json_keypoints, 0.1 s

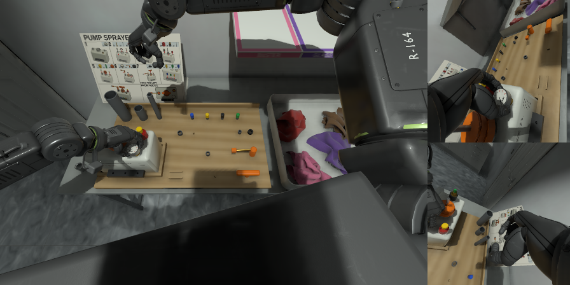R 551 42 372, 0 0 -100, 64 77 0, 12, tips 14 22 91, 14 57 92, 5 36 62, -8 34 55, -18 33 50. L 418 165 192, 1 2 -100, -56 83 2, 31, tips 13 -17 105, 19 -60 105, 6 -60 105, -9 -36 47, -18 -35 43. Base. Head -15 61. Camera 117 -16 681, 46 -13 -88, -26 -97 0
{"right": {"points": [551.0, 41.1, 492.1, 541.0, 29.3, 372.1, 561.3, 53.9, 372.2], "thumb": [14.4, 22.2, 90.7], "index": [14.2, 57.0, 91.7], "middle": [5.4, 36.4, 62.4], "ring": [-8.1, 33.6, 55.0], "little": [-18.1, 32.8, 50.0]}, "left": {"points": [417.0, 162.3, 312.1, 403.5, 186.1, 192.5, 432.3, 144.1, 191.8], "thumb": [12.9, -16.7, 104.5], "index": [19.4, -60.2, 105.1], "middle": [5.7, -60.4, 105.4], "ring": [-8.9, -36.3, 47.1], "little": [-18.3, -34.8, 43.2]}, "base": [0.0, 0.0, 0.000], "head": [-0.264, 1.068]}

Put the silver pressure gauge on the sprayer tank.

{"right": {"points": [551.0, 41.3, 492.1, 541.0, 29.5, 372.0, 561.3, 54.2, 372.2], "thumb": [14.5, 21.4, 90.7], "index": [14.6, 57.4, 91.4], "middle": [5.4, 36.4, 62.6], "little": [-17.9, 32.9, 49.4]}, "left": {"points": [416.6, 161.6, 305.5, 407.4, 179.2, 185.8, 427.6, 149.7, 185.2], "thumb": [15.3, -38.7, 98.5], "index": [18.4, -48.5, 102.5], "middle": [5.1, -50.1, 102.0], "ring": [-9.1, -36.5, 47.0], "little": [-17.9, -34.8, 43.3]}, "base": [0.0, 0.1, 0.000]}
